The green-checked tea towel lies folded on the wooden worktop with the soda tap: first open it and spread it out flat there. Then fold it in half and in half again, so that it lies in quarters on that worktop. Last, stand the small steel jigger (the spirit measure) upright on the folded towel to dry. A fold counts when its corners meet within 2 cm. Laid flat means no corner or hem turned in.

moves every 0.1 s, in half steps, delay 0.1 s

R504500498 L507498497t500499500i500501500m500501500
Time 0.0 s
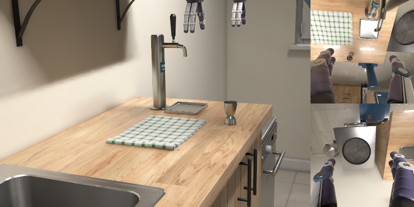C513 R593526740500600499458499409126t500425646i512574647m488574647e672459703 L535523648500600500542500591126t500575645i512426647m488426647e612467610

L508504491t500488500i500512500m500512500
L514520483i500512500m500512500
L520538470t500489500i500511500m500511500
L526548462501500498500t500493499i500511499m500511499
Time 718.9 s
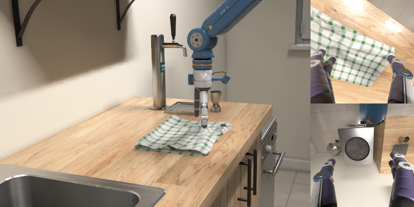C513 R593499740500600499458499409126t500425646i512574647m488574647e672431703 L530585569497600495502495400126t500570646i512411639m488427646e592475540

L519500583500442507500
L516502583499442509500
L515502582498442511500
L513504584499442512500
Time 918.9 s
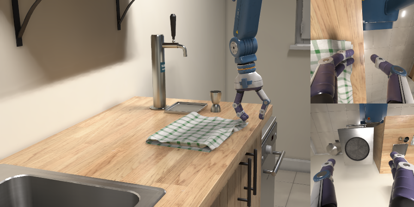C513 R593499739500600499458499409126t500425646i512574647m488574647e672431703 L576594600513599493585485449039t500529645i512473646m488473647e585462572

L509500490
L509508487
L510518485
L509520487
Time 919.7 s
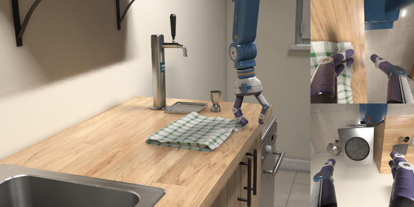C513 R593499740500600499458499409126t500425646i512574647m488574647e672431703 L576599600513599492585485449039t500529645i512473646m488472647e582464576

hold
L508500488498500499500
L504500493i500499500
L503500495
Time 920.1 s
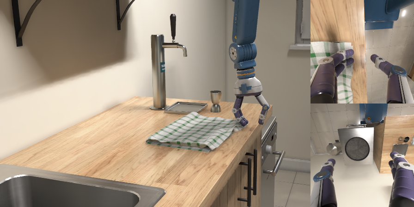C513 R593499740500600499458499409126t500425646i512574647m488574647e672431703 L576599600514599492585484449039t500529645i512473646m488473646e582464577

L501500496
L502500494m500499500
L502500494
L503500492i500498501
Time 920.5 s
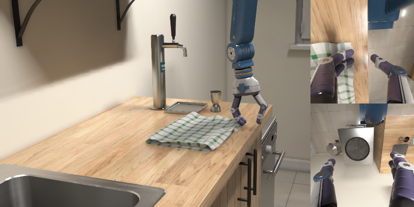C513 R593499740500600499458499409126t500425646i512574647m488574647e672431703 L575599602514599492585484449039t500529645i512473646m488473646e582464580

L503500492m500498501
hold
hold
hold
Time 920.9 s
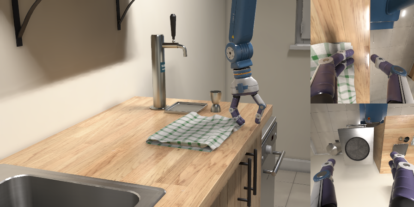C513 R593499740500600499458499409126t500425646i512574647m488574647e672431703 L574599603514599492585484449039t500529645i512472647m488473647e582464582

Lm500498500
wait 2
L507494486
L508488484
L509478480
L508472477i500500499m500501500
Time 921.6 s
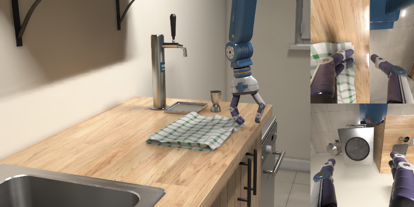C513 R593499740500600499458499409126t500425646i512574647m488574647e672431703 L574598602514599492585484449040t500529645i512471647m488471647e583463581

L508472474m500501500
L507476476i500501500
L506486480
hold
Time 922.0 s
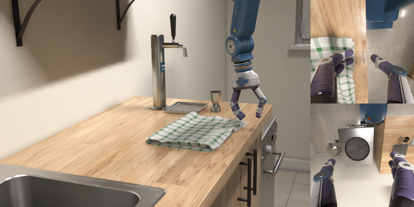C513 R593499740500600499458499409126t500425646i512574647m488574647e672431703 L574593600514599492585484449040t500529645i512471646m488472647e586461572

hold
hold
hold
hold
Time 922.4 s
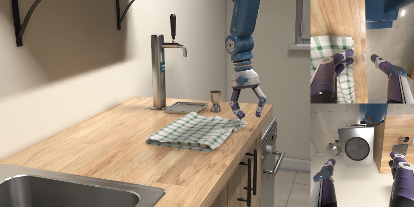C513 R593499740500600499458499409126t500425646i512574647m488574647e672431703 L573592600514599492585484449040t500529645i512472647m488472647e586461571

L509498487
L507498486
hold
hold
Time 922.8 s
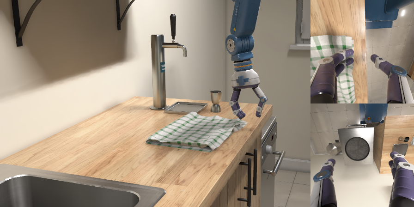C513 R593499740500600499458499409126t500425646i512574647m488574647e672431703 L573592599514599492585484449040t500529645i512472647m488472647e586461570

hold
L516508494
L523518498
L521522497
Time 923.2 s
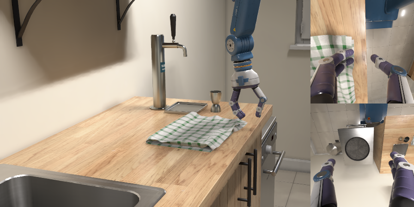C513 R593499740500600499458499409126t500425646i512574647m488574647e672431703 L574593600514599492585484449040t500529645i512472647m488472647e586461571

L518522495
L513520492
L511516488
L509510487
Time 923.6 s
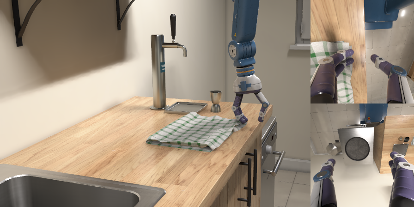C513 R593499740500600499458499409126t500425646i512574647m488574647e672431703 L576598601514599492585484449040t500529645i512472647m488472647e583463578

L509504487
hold
L509500490
L508500491
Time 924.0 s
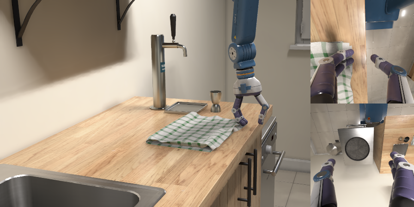C513 R593499740500600499458499409126t500425646i512574647m488574647e672431703 L576599601514599492585484449040t500529645i512472647m488472647e582464578

L509500494
L508500496
L509500497i500499499
L509500497
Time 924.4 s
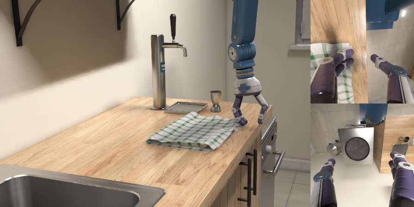C513 R593499740500600499458499409126t500425646i512574647m488574647e672431703 L576599602514599492585484449039t500529645i512473647m488472647e582464581

L509500497
L508500496
L508500496
Li500500501
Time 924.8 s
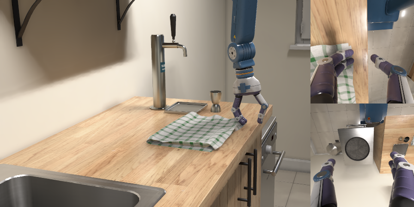C513 R593499740500600499458499409126t500425646i512574647m488574647e672431703 L576599604514599492585484449040t500529645i512472646m488473646e582463585

Lm500499500
hold
hold
hold
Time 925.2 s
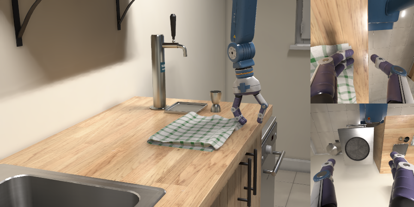C513 R593499740500600499458499409126t500425646i512574647m488574647e672431703 L576599605514599492585484449039t500529645i512472647m488473646e582463586

L507494486m500498501
L507488486
L507478483m500499500
L503470481m500501500
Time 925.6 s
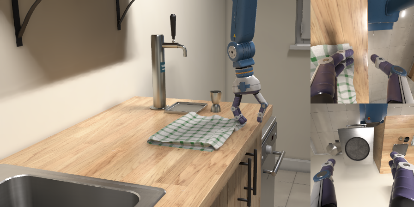C513 R593499740500600499458499409126t500425646i512574647m488574647e672431703 L576598604514599492585484449040t500529645i512472647m488471647e583462585

L501470481
L502476482m500501500
L504484483
hold
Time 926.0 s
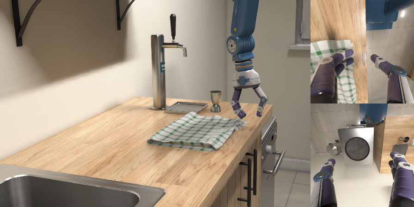C513 R593499740500600499458499409126t500425646i512574647m488574647e672431703 L575592603514599492585484449040t500529645i512472647m488472647e586459579

hold
hold
hold
L506500499492494504500
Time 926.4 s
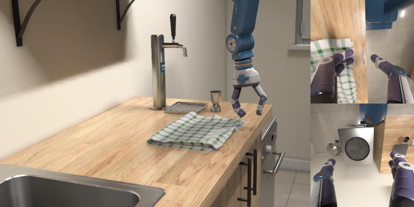C513 R593499740500600499458499409126t500425646i512574647m488574647e672431703 L575592603514599492584484449040t500529645i512472647m488472647e586458578

L503502509486490507500
L500502522480486508500
L498502532476482510500
L499504538475480512500
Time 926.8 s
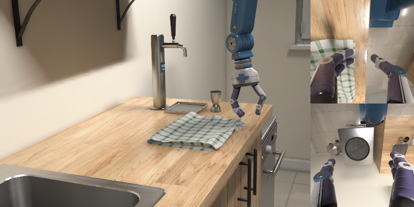C513 R593499739500600500458500409126t500425646i512574647m488574647e672431703 L574592606511598484588483456040t500529645i512472647m488472647e588456595

L499508538477482513500
L499514533478484514500
L500516532478484514500
L503516528482486512500
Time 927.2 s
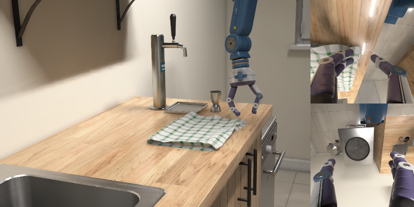C513 R593499740500600499458499409126t500425646i512574647m488574647e672431703 L573594614505594467595485471040t500529645i512472647m488472647e597460626

L503512524487490508500
hold
L505500503499500502500
L503498499500500500500
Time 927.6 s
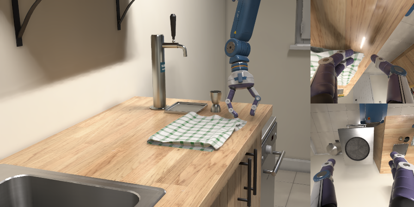C513 R593499740500600499458499409126t500425646i512574647m488574647e672431703 L572596618502591458597489479040t500529645i512472647m488472647e603466638

hold
L504498501
hold
hold
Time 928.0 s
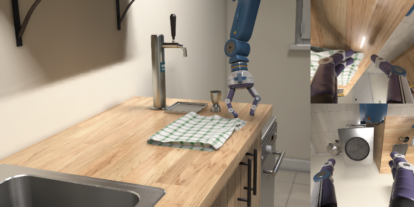C513 R593499740500600499458499409126t500425646i512574647m488574647e672431703 L572596618502590457597489480040t500529645i512472647m488472647e603466638

L508498503
L508498503
hold
hold
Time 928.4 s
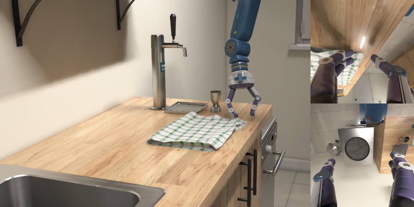C513 R593499740500600499458499409126t500425646i512574647m488574647e672431703 L572596618502590457597489480040t500529645i512472647m488472647e603466639

hold
L497494505503488507500t500498499i500502499m500502499
L488488507504476515500t500493499i500506499m500506499
L482480509504466522500t500497500i500502500m500503500
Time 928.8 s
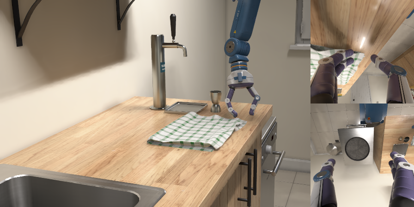C513 R593499740500600499458499409126t500425646i512574647m488574647e672431703 L571596619501591458599492485038t500528645i512472646m488473646e603466638

L479478510507458526500t500493499i500506499m500506499
L476478510508454527500t500502501i500500501m500499501
L476480508508454527500m500499500
L474486509507454526500
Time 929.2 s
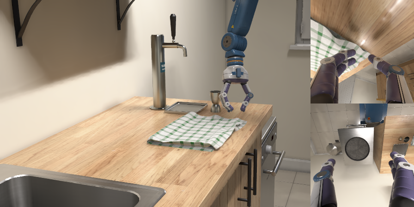C513 R593499740500600499458499409126t500425646i512574647m488574647e672431703 L566592621496593462598510516030t500524645i512476646m488477646e603462636

L474494509507454526500i500499500m500499500
L476498510508454524500
L474500509509452526500
L476500508509452526500
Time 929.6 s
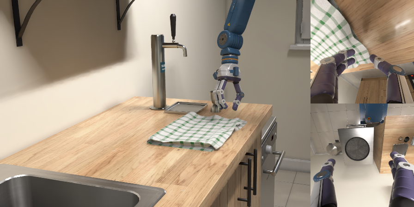C513 R593499740500600499458499409126t500425646i512574647m488574647e672431703 L559591623492593465584525549034t500526646i512475647m488475646e602461633

L476500508508454524500
L476500508508454524500
L476502508508454524500
L480506508507462522500
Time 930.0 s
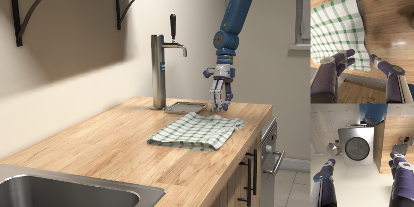C513 R593499740500600499458499409126t500425646i512574647m488574647e672431703 L553591624487594467557534575034t500526646i512475647m488475646e599462631

L484510506506472516500
L489512505503484509500
L496514502
hold
